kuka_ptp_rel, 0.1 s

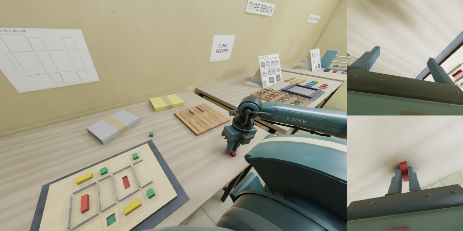R joints 86 114 -92 133 -92 85 41, 233 -440 23, 0 0 -100, -37 -93 0, 15. L joints 71 79 -53 118 -84 108 -124, 360 369 127, 0 0 -100, 30 -95 0, 110. Torso joints 328. Base. Head -34 35. Camera 102 -50 423, 68 -46 -57, -56 -83 0

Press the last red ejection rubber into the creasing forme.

R: PTP_REL {A1 0.40, A2 0.17, A3 1.74, A4 0.13, A5 1.32, A6 1.65, A7 -0.07}
R: GRIP(0.0)
